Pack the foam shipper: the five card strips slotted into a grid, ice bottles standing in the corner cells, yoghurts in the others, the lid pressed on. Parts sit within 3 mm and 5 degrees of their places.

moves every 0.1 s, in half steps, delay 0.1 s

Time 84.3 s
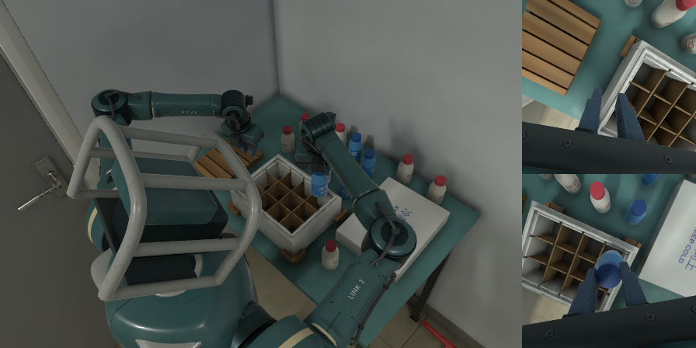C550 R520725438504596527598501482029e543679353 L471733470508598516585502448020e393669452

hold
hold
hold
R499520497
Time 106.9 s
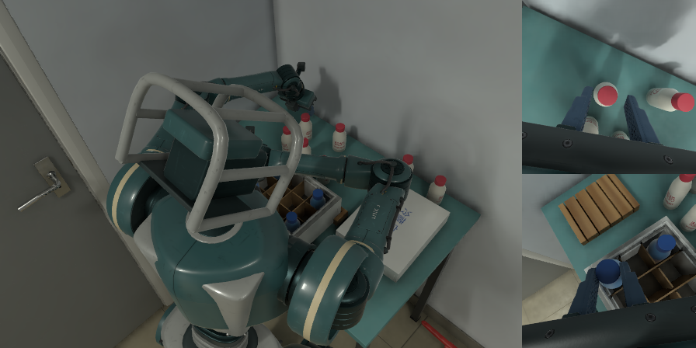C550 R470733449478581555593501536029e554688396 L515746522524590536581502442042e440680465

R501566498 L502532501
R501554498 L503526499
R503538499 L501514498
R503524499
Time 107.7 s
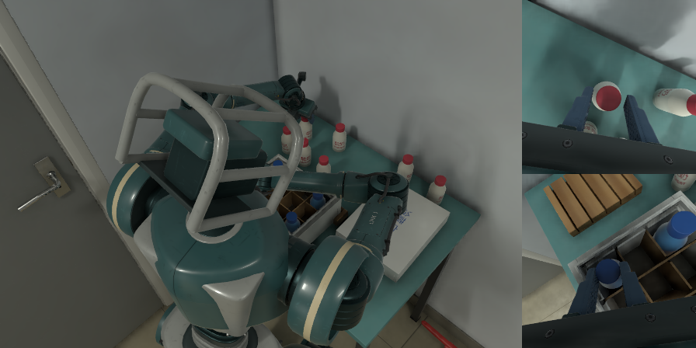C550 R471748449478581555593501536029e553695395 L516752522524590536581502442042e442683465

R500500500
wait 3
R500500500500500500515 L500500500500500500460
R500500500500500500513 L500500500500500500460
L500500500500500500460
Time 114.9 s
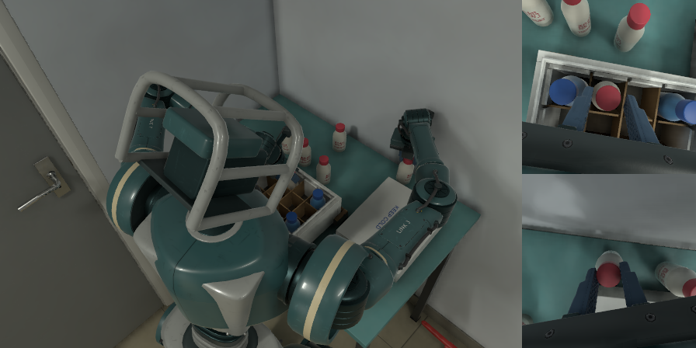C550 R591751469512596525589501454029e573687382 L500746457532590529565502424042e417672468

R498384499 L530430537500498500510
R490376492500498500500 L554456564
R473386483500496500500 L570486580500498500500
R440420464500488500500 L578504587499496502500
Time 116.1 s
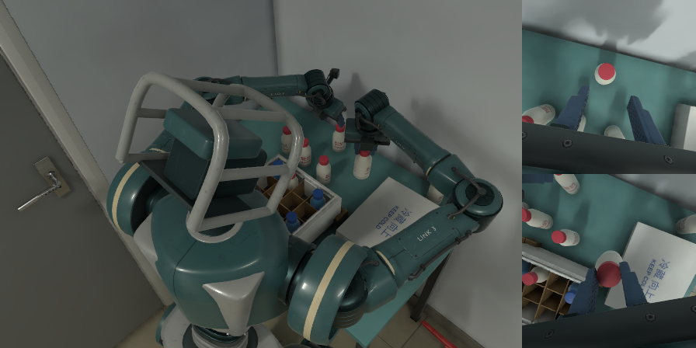C550 R548718447505596528598501482029e584672368 L538734501530590530569502428052e452674462

R381504438499476502500 L519534524
R385502439500476500500 L507528508
R392502440500476500500 L502514501503500499500
R412516453499480502500 L499502502
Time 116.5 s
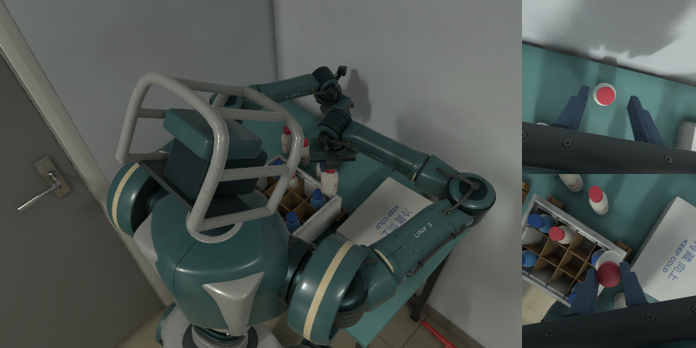C550 R521718433500596528600500500029e580672374 L544739508530591530570501428052e462679456

R440538469499486502500
R468552484
R485550494
R494534499
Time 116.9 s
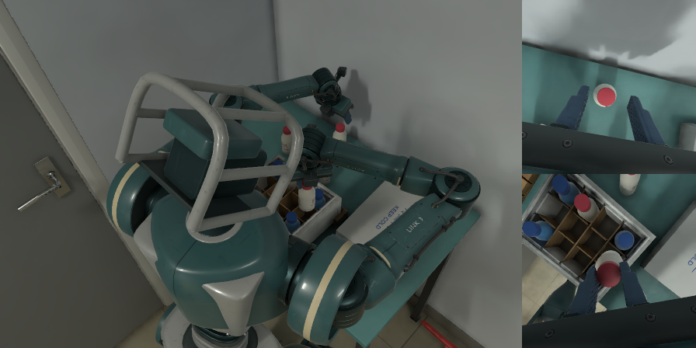C550 R510726427497596528600501509029e578676378 L544740508530590531569502428052e462679456

hold
R500502500
hold
R500500500 L500502500500500500490
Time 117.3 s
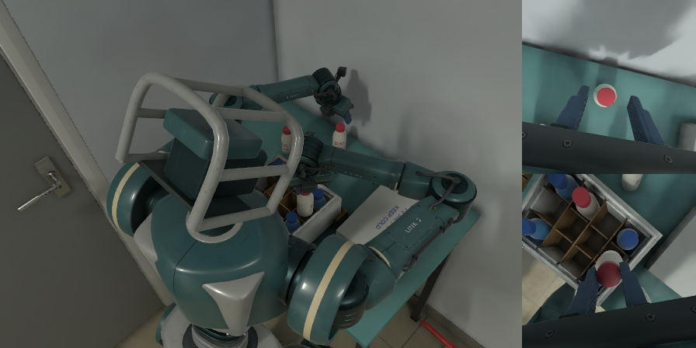C550 R509729427497596528600501509029e578677378 L543740508530590531570502428052e462679456

R499514502 L500518500
R498534503 L500538500
R498554503 L501548498
R499564502 L501542498
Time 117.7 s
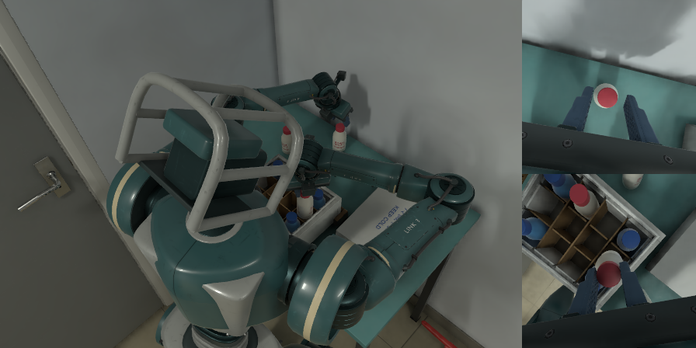C550 R509735428497596528600501509029e577681378 L543746508530590531570502428042e463683455

R500562500 L499534497
R500552500 L499528502
R500538500 L499518502
R503526499 L500508500
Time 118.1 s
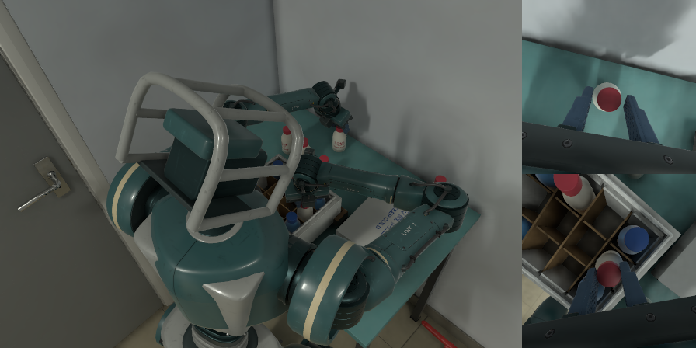C550 R509746428497596528600501509029e577687378 L543752508530590531570502428042e464686454

R503514499 L500500500
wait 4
R500500500
hold
hold
hold
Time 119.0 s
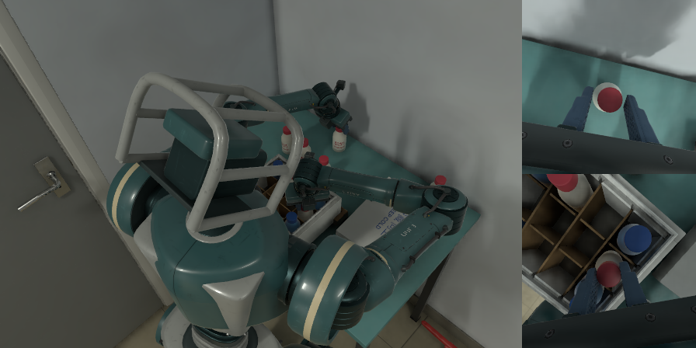C550 R509748428497596528600501509029e577688378 L543752508530590531570502428042e464686454

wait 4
R500500500500500500515 L500500500500500500460
R500500500500500500513 L500500500500500500460
L500500500500500500460
hold
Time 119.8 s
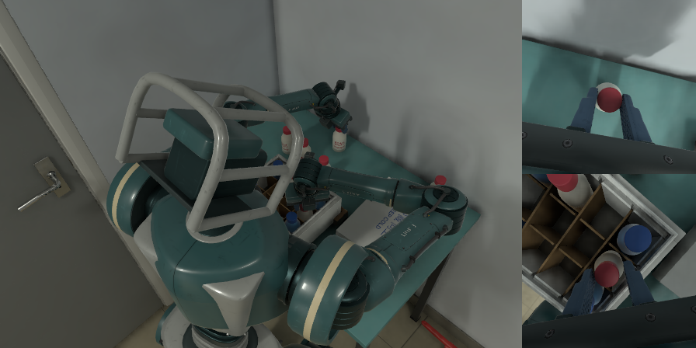C550 R509748428497596528600501509042e577688378 L543752508530590531570502428029e464686454

hold
hold
R501476503 L500474500
R504450505 L501446498
R527430508500506500500 L503412499
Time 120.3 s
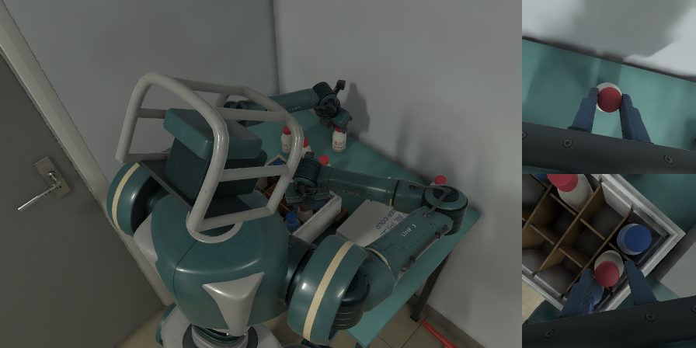C550 R509745429496596528600501509042e577685378 L543749508530590531569502428029e463683455

R557430509498514499510 L499394497
R595452514498520499500 L493380492
R617480519500524500500 L484386480
R622500524500526500500 L474416451500504500500
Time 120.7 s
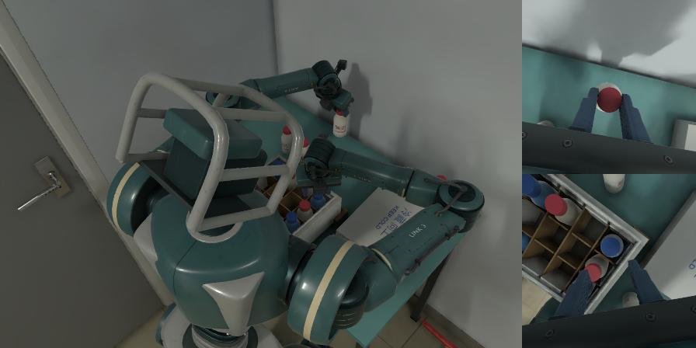C550 R524733431500596528600501498052e584679368 L542727507530590531570502428029e457671459

R612504525500526500500 L464452425500508500500
R613508526500526500500 L452478405500510500500
R625510526501526498500 L443490393497510501500
R633510528501528498500 L440496386497510501500
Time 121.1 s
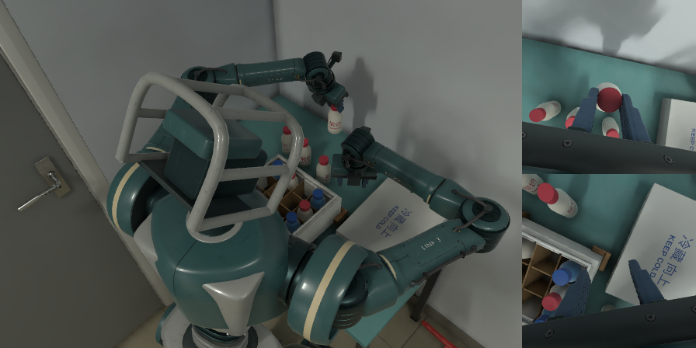C550 R548734436504596527598501479052e589679359 L534717491532590530566502425029e441663464

R632506530500528500500 L441498387497510501500
R630504529500528500500 L442498386499510502500
R627502523501528498500 L441498387499510502500e453478502
R627502518501528498500 L442500390498510499500e460478498
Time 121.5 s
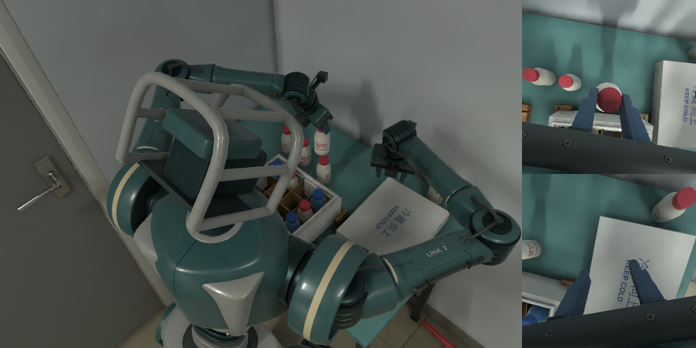C550 R576736441510596526592501460052e591680355 L522716468534590528560502420029e429658466

R628502516501528498500 L445500396498510499500e470482497
R617504519501526498500 L456516418499508502500e484498500
R602506522501524498500 L472538448499506502500
R570518518500516500500 L485554473
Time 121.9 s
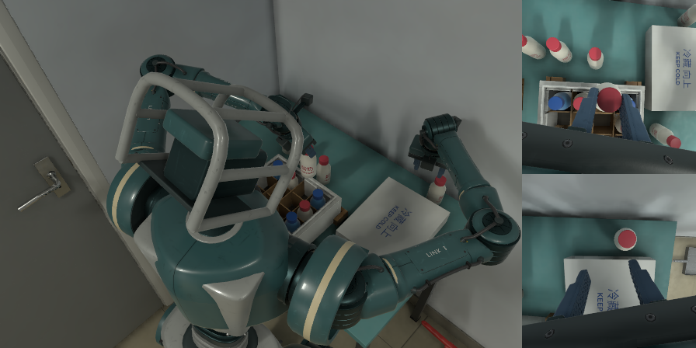C550 R599736444514596524584501445052e590680357 L512717450535590526556502417029e425656466

R535530510 L493554492
R511526504501502498500 L499536497
L500516500
hold
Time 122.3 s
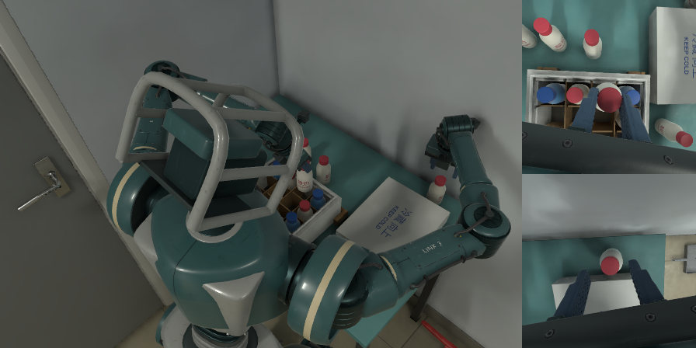C550 R609741446516596523579501439052e588682361 L510727447535590525555502416029e425661467

hold
R499522502500500500490 L498518499
R499544502 L497538501
R499552502 L498560499
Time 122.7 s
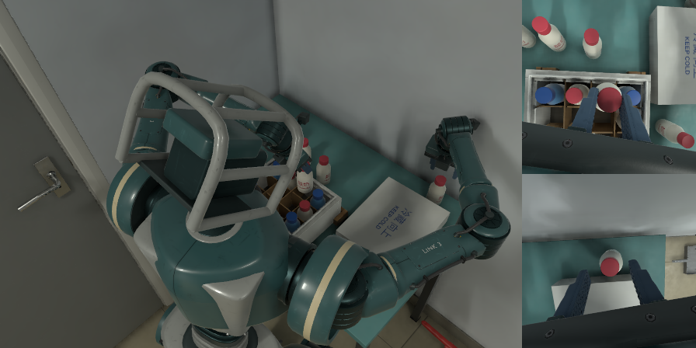C550 R609744446516596523579501439046e588684361 L510730447535590525555502416029e426664467

R499540502 L498568499
R500532500 L497566496
R501526498 L499554497
R501516498 L501538498
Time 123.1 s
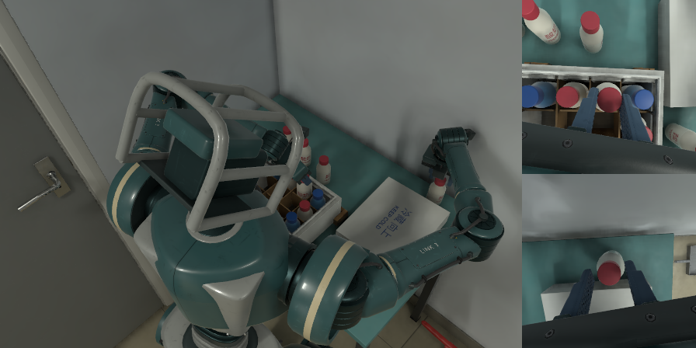C550 R609752447516596523579501439042e587687362 L510743447535590525555502416029e428672468

L500524500
R500500500
L500502500
L500500500
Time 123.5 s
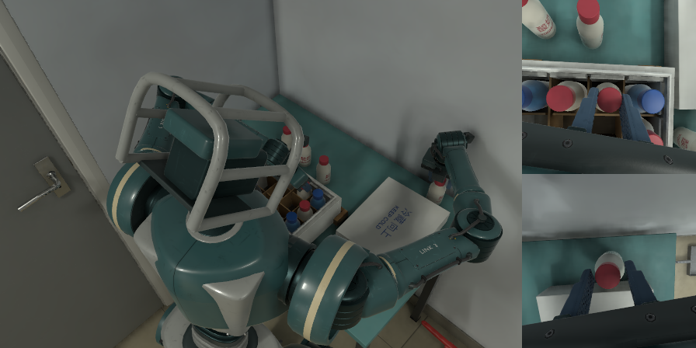C550 R609753447516596523579501439042e587688362 L510747447535590525555502416029e428674468

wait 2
L499498502
L499496502
L500496504
hold
